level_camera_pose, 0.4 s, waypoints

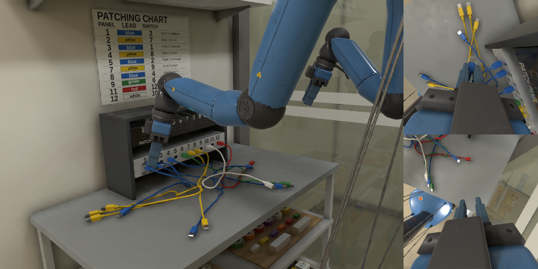R 373 173 1161, -33 92 21, 14 -17 98, 24. L -153 295 898, -30 95 -3, -12 0 99, 14. Base. Camera 437, -1 24 97, 100 4 0
R593543540467592521514483598024 L462574474470595497488500599014 B500500500

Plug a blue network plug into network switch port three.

L468572487469594513538500593000
